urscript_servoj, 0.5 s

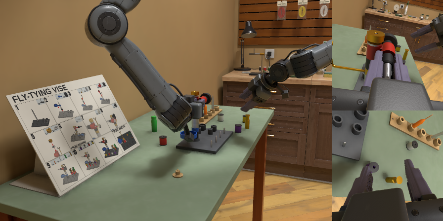R joints -24 37 -56 112 35 -24 -41, 256 -112 133, 69 27 -67, 72 -34 61, 55. L joints -8 44 -89 85 60 36 35, 188 120 167, 71 -70 0, -70 -71 0, 19. Torso joints 707. Base. Camera -839 594 424, 92 -32 -24, -33 -94 -3
servoj([-0.4235, 0.6415, -0.9782, 1.9468, 0.6066, -0.4187, -0.7146]) # right
rq_move(105) # right
servoj([-0.1353, 0.7636, -1.5608, 1.4919, 1.0483, 0.6308, 0.6187]) # left
rq_move(204) # left
set_torso([0.707])
set_base([0.000, 0.000, 0.0000])

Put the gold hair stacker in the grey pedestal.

servoj([-0.3370, 0.8241, -0.8207, 1.9507, 0.0870, -0.4894, -0.1108]) # right
servoj([-0.1374, 0.7648, -1.5605, 1.4922, 1.0504, 0.6310, 0.6192]) # left
rq_move(255) # left
set_base([0.000, 0.000, -0.0002])
